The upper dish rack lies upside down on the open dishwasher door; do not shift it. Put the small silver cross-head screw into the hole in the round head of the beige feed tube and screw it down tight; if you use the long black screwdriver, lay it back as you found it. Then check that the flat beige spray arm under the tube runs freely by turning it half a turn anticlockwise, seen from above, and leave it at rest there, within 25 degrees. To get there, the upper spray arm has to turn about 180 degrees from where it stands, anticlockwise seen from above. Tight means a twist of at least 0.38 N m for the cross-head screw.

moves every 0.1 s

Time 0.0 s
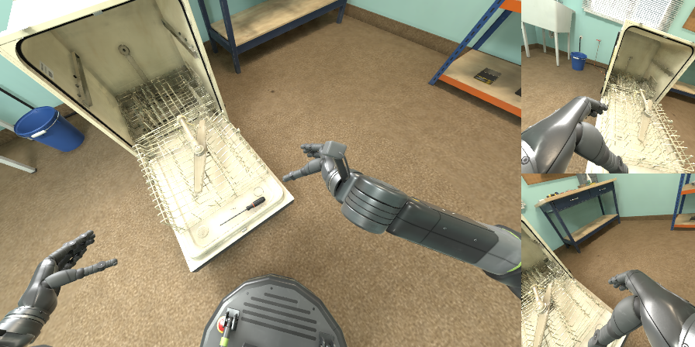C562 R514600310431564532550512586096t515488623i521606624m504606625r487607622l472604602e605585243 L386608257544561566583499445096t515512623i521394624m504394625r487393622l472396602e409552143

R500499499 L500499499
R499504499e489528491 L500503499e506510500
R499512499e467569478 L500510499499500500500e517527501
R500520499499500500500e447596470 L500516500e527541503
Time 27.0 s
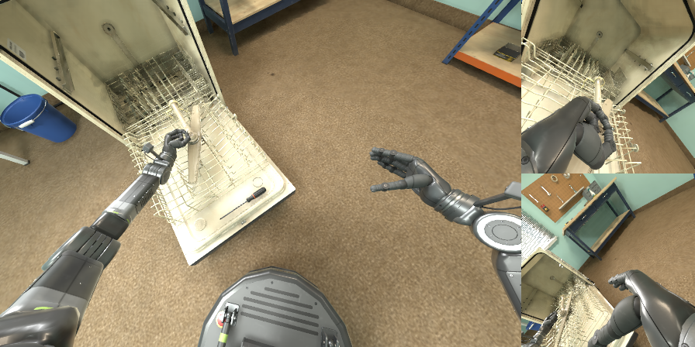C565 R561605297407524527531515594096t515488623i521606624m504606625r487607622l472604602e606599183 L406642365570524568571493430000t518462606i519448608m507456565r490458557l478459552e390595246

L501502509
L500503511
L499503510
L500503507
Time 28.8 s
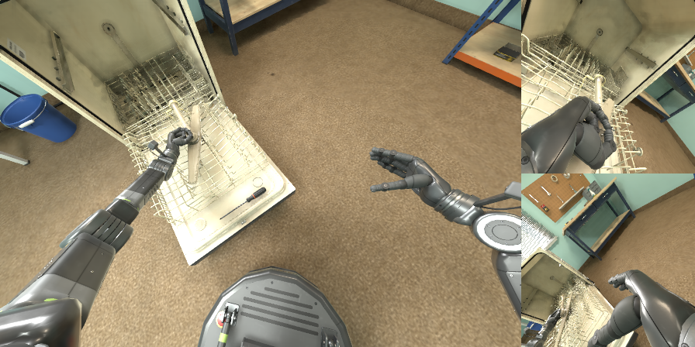C565 R561605297407524527531515594096t515488623i521606624m504606625r487607622l472604602e606599183 L405646370570524568571493430000t518462606i519448608m507456565r490458557l478459552e397594256

Lm499500501r500500501
Ll500501502
Lm500500502r500500502
hold
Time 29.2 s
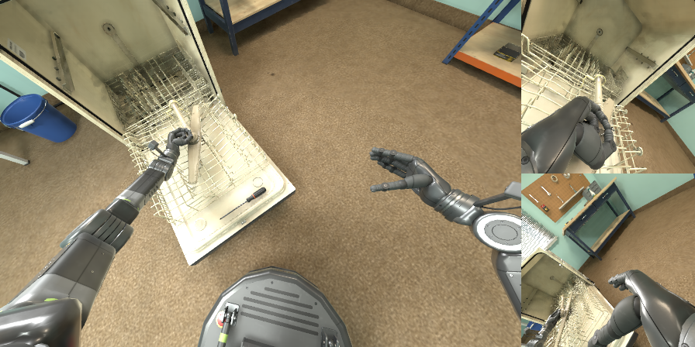C565 R561605297407524527531515594096t515488623i521606624m504606625r487607622l472604602e606599183 L405647370570524568571493430000t518462606i519448608m506456566r490458559l478459554e397594256

hold
L500499499
L501500499
L501500499
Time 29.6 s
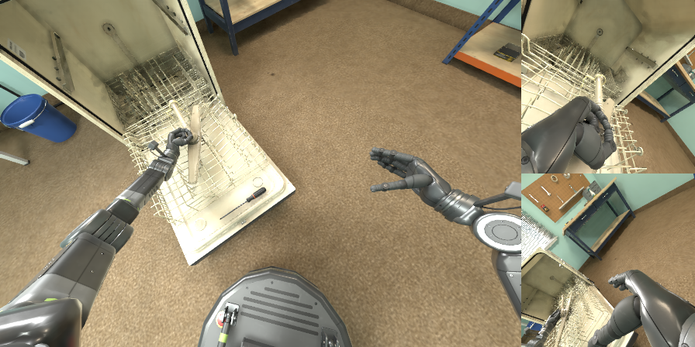C565 R561605297407524527531515594096t515488623i521606624m504606625r487607622l472604602e606599183 L405647370570524568571493430000t518462606i519448607m507456567r490458559l478460554e397594256

hold
Lt500497499
Lt500496498i501503498m500500499r500500499l501500499
hold
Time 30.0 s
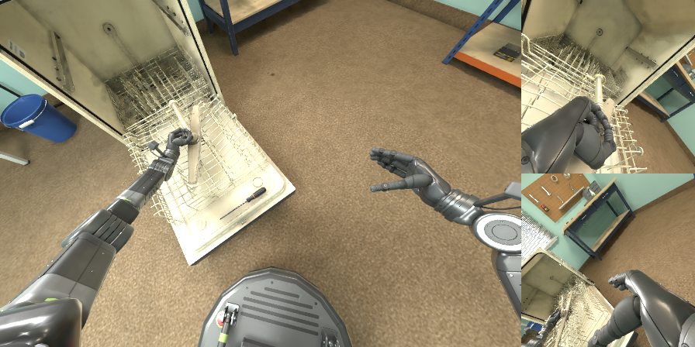C565 R561605297407524527531515594096t515488623i521606624m504606625r487607622l472604602e606599183 L405647370570524568571493430000t518462606i519448607m507456567r490458559l478460554e397594256

Li501504498m500500498r500500498l500499499
L500500498l500499499
L499500497
hold
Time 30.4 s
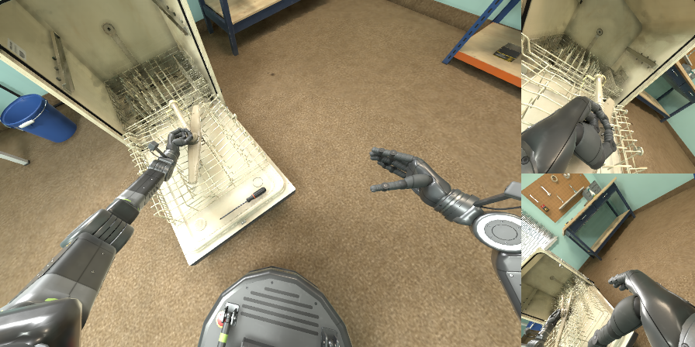C565 R561605297407524527531515594096t515488623i521606624m504606625r487607622l472604602e606599183 L405647370570524568571493430000t518461606i520448608m507456565r490458558l478459552e397594256

L498500497
hold
hold
hold
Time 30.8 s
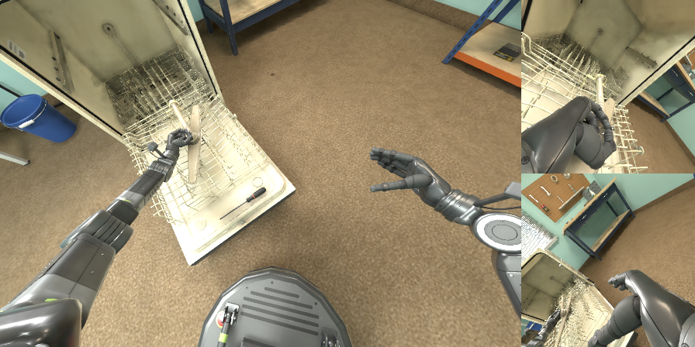C565 R561605297407524527531515594096t515488623i521606624m504606625r487607622l472604602e606599183 L405647369570524568571493430000t518461606i520448608m507456565r490458558l478459552e396594255

hold
L498499498
L498499497
hold
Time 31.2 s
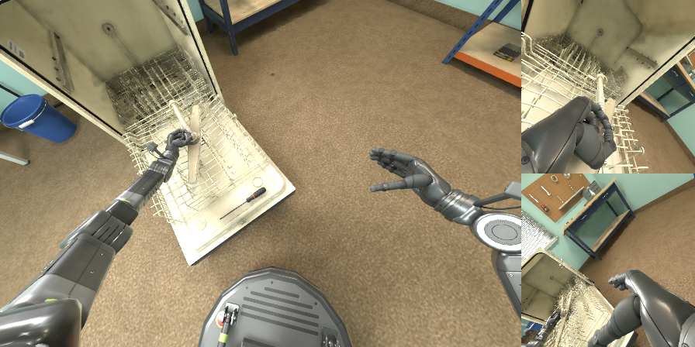C565 R561605297407524527531515594096t515488623i521606624m504606625r487607622l472604602e606599183 L404648369570524568571493430000t518461606i520448608m507456565r490458558l478459552e396594255

hold
L499498499
hold
hold
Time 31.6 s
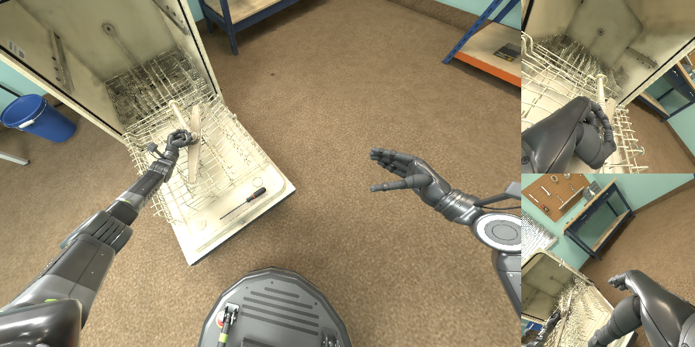C565 R561605297407524527531515594096t515488623i521606624m504606625r487607622l472604602e606599183 L404648369570524568571493430000t518461606i520448608m507456565r490458558l478459552e396594255

Lt500498499i500502499
Lt501500500i500501500
Lt500501500i500499500
Lt500502500i500498500
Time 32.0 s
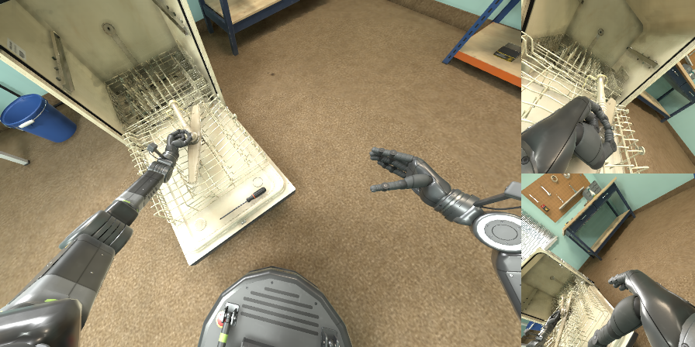C565 R561605297407524527531515594096t515488623i521606624m504606625r487607622l472604602e606599183 L404648369570524568571493430000t519462607i519448608m507456565r490458558l478459552e396594255

Lt500503500i500497500
Lt500504500i500494500m500500502r500500501l500501501
L500498499t499507500i499491500m500501505r500501504l500500503
Lt499504500m500500506l500500503
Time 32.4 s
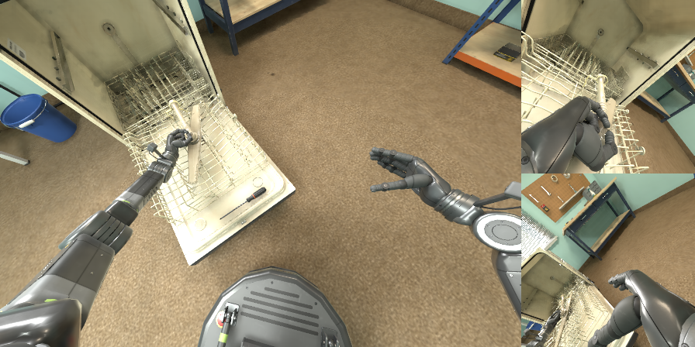C565 R561605297407524527531515594096t515488623i521606624m504606625r487607622l472604602e606599183 L404648369570524568571493430003t519467606i519441608m507456567r490458559l478459553e396594255

Lm499500506r500500504l500500503
L501498500m499500505r499499503
Lr500500502l500500502
Lr500500502
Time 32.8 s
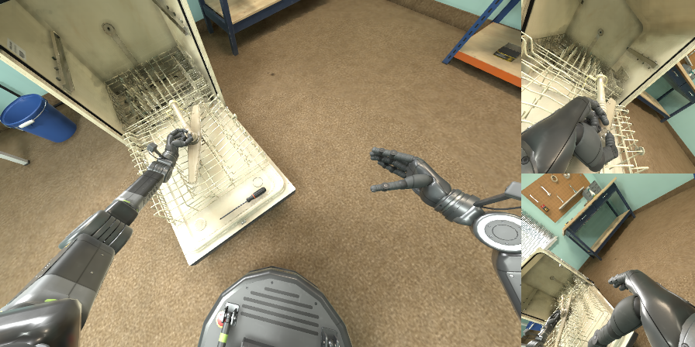C565 R561605297407524527531515594096t515488623i521606624m504606625r487607622l472604602e606599182 L404647369570524568571493430007t518469606i518437608m506457574r490458563l478459557e396594255

hold
Lr500501502l500501501
hold
L500497498
L498492496l501501502
L494486494
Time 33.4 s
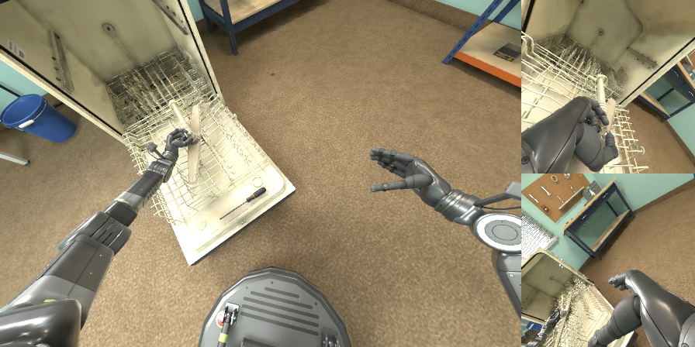C565 R561605297407524527531515594096t515488623i521606624m504606625r487607622l472604602e606599182 L404647368570524568571493430007t518469606i518437608m506457574r490460566l478460559e395594254

L489478489
L486472485
L484466483
L484462483
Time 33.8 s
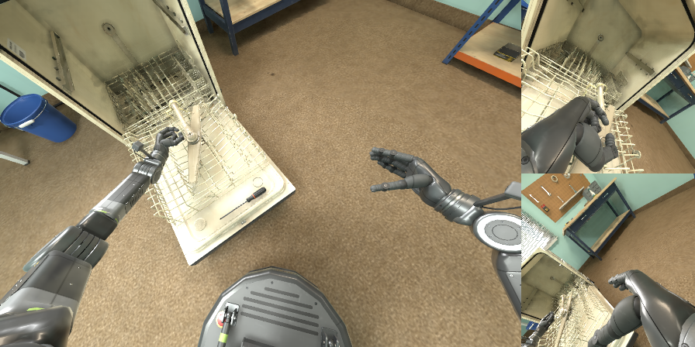C565 R561605297407524527531515594096t515488623i521606624m504606625r487607622l472604602e606599183 L399637363569524568571493430007t518469606i518437608m506457574r490460566l479461560e385590244

L484455484
L486453486
L492467491
L498486496
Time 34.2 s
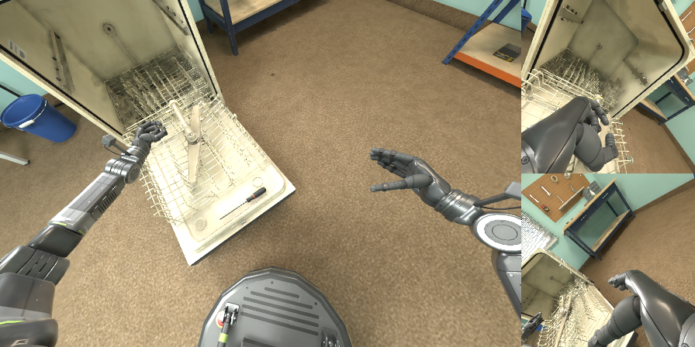C565 R561605297407524527531515594096t515488623i521606624m504606625r487607622l472604602e606599183 L393620358569524568571493430007t518469606i518437608m506457574r490460566l479461560e375582236

hold
hold
hold
Lt500501501i499499502m500500501
Lt500507509i498491510m500501510r500500503
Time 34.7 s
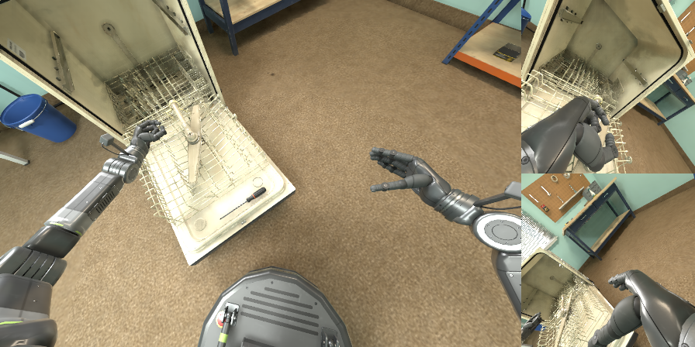C565 R561605297407524527531515594096t515488623i521606624m504606625r487607622l472604602e606599183 L393620358570524568571493430007t518469607i518437609m506457574r490460566l479461560e375582235

Lt501519517i499475517m499488533r499499525l501503513
Lt500532516i500465513m498458547r496474550l499491538
Lt498532508i503469504m498444539r496448551l493459547
Lt498523500i503486499m499456517r498437528l491438529
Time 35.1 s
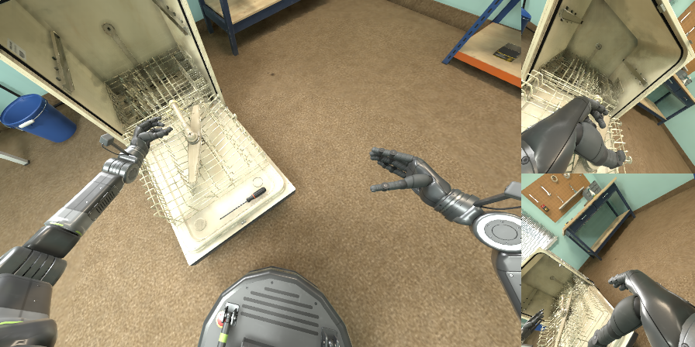C565 R561605297407524527531515594096t515488623i521606624m504606625r487607622l472604602e606599183 L393620358570524568571493430074t518500625i518400626m504421623r487437616l478451599e375582235

Lt498512498i504494499m500476502l494449506
Lm500487499r501482498l499475494
Lr501494499l501489495
hold
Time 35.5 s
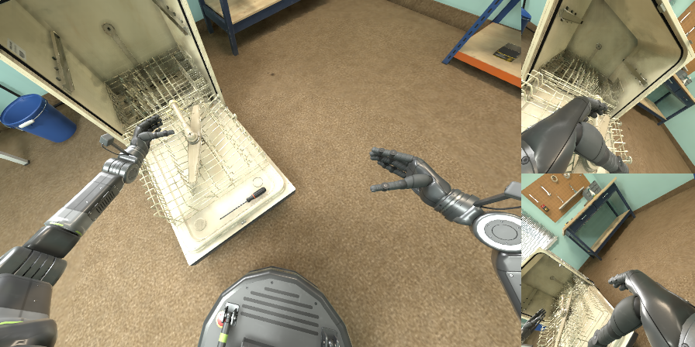C565 R561605297407524527531515594096t515488623i521606624m504606625r487607622l472604602e606599183 L393620358570524568571493430096t516512623i521394624m504394625r487395622l472401605e375582235

L502499499
L505499499501501501500
L510498499503502502500
L515498498504503502500
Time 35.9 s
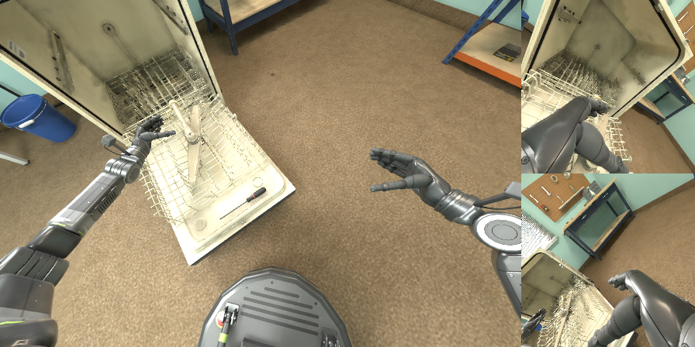C565 R561605297407524527531515594096t515488623i521606624m504606625r487607622l472604602e606599183 L395620358570524567570495429096t516512623i522394624m504393625r488394622l472398603e376583235

L519498497505504503500
L523498497507505504500e505506502
L527497497508506504500e506506503
L530496497510506504500e508509503
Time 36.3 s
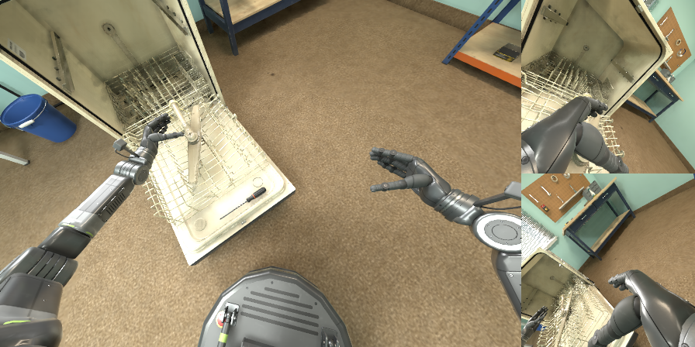C565 R561605297407524527531515594096t515488623i521606624m504606625r487607622l472604602e606599183 L404620357573522564565505424096t516512623i522394624m504393625r488394622l472398603e378586235

L533495495511506505500e510512501
L534494494513505506500e511513501
L536492494514504506500e512514501
L538491493516502507500e513515501
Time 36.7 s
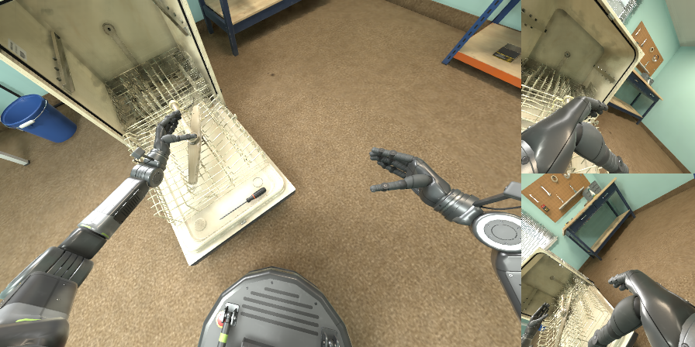C565 R561605297407524527531515594096t515488623i521606624m504606625r487607622l472604602e606599183 L418618355576517562558523422096t516512623i522394624m504393625r488394622l472398603e382591235

L538489492517500507500e515516501
L537486492518499507500e517516501
L536485492518496507500e518516501
L535484491518493507500e519517501
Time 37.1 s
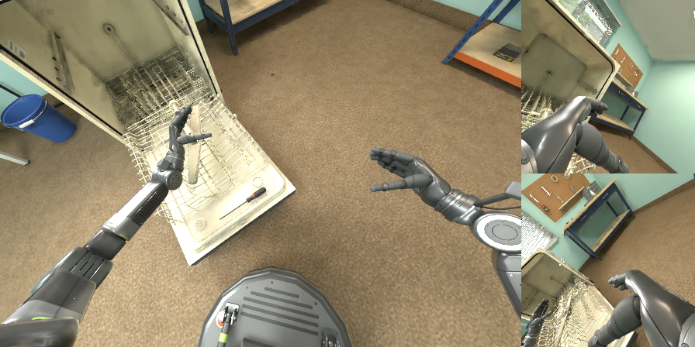C565 R561605297407524527531515594096t515488623i521606624m504606625r487607622l472604602e606599183 L433613353574509567556547432096t516512623i522394624m504393625r488394622l472398603e388598235

L532484491518490507500e520517501
L529483491517487507500e522517501
L526483490515484507500e524516501
L523484490513481507500e524515500
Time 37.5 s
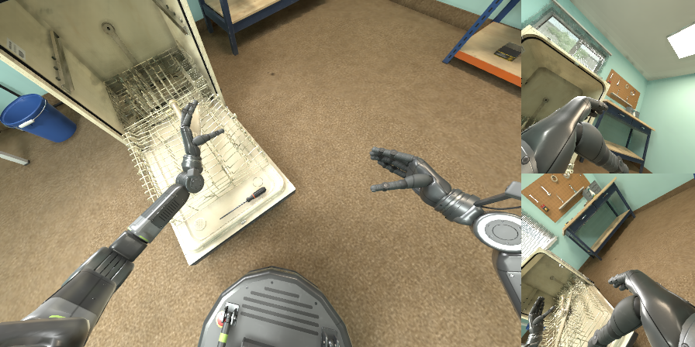C565 R561605297407524527531515594096t515488623i521606624m504606625r487607622l472604602e606599183 L444606350560498580560566456096t516512623i522394624m504393625r488394622l472398603e397604235

L520486490510479507500e525515501
L516488490507477506500e526515500
L513489490504475506500e527514500
L511493489500474506500e528513500
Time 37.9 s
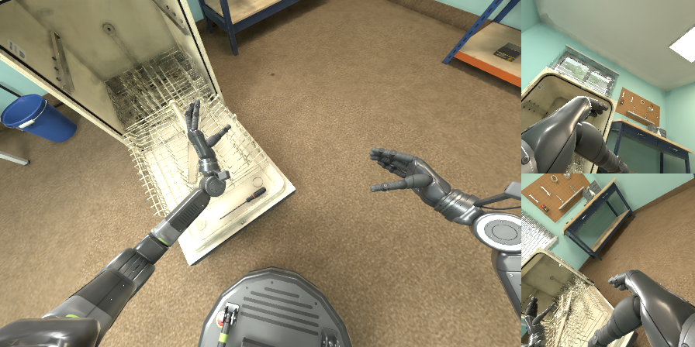C565 R561605297407524527531515594096t515488623i521606624m504606625r487607622l472604602e606599183 L450601346532494594563576484096t516512623i522394624m504393625r488394622l472398603e407610235

L509497488496473506500e529512500
L508500487492473505500e529511499
L507502486488474505500e529510499
L508506485484475505500e529509499
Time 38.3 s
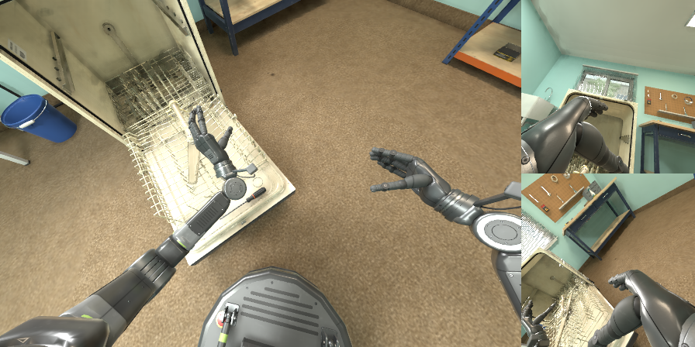C565 R561605297407524527531515594096t515488623i521606624m504606625r487607622l472604602e606599183 L452602341495505600561579499096t516512623i522394624m504393625r488394622l472398603e418615234

L508509483481477505500e528507499
L509512482478479504500e527506499
L510513480476482504500e527505499
L512514479474485504500e527505498
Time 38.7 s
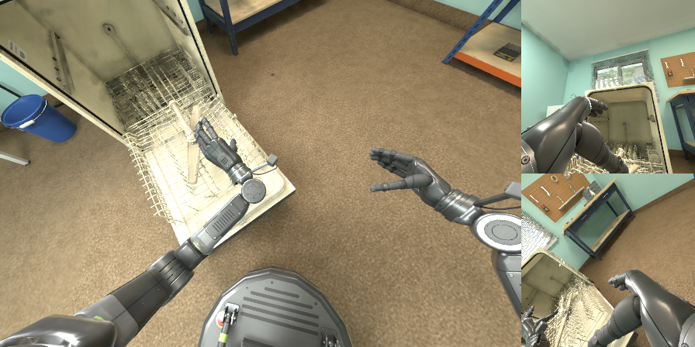C565 R561605297407524527531515594096t515488623i521606624m504606625r487607622l472604602e606599183 L455608334466532588557582492096t516512623i522394624m504393625r488394622l472398603e429618234

L513514477473487504500e526503498
L515515476472490503500e525502499
L516513476472493503500e523501499
L516513476473495503500e522501498
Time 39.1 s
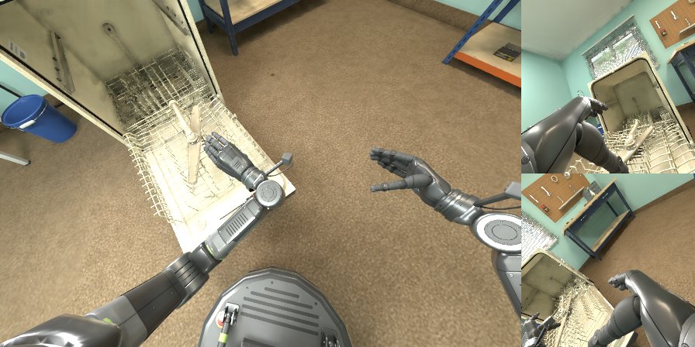C565 R561605297407524527531515594096t515488623i521606624m504606625r487607622l472604602e606599183 L460615323452560564556577469096t516512623i522394624m504393625r488394622l472398603e439619233

L516510477474497503500e521500499
L516509477475499502500e519500499
L516507478477500501500e517500499
L515506480480501501500e516499499
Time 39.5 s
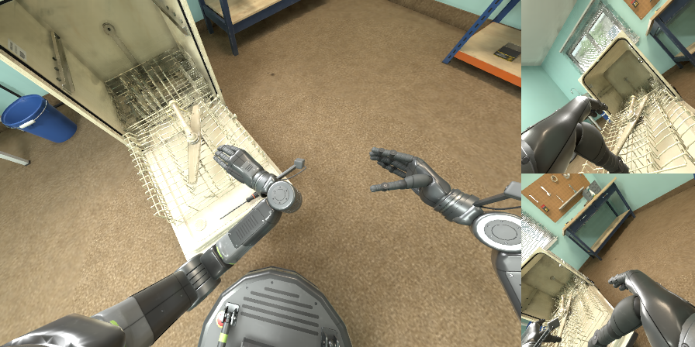C565 R561605297407524527531515594096t515488623i521606624m504606625r487607622l472604602e606599183 L467620313449577538555563445096t516512623i522394624m504393625r488394622l472398603e446619232

L513504482482502501500e514499499
L511502484484503501500e511499499
L510502486486503501500e510499499
L508501489490502501500e508499500
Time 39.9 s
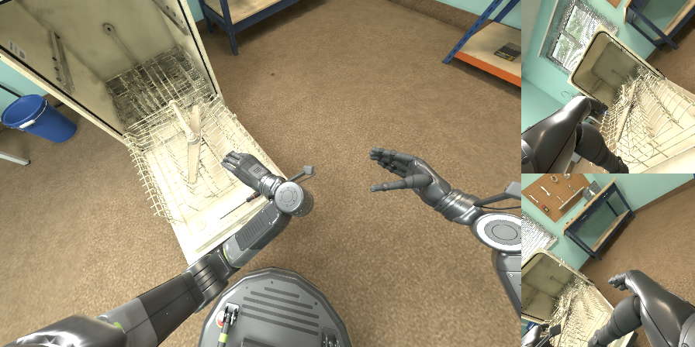C565 R561605297407524527531515594096t515488623i521606624m504606625r487607622l472604602e606599183 L472622306448583521551550430096t516512623i522394624m504393625r488394622l472398603e451618231

L506500491493501500500
L503500494495501500500
hold
L500499499
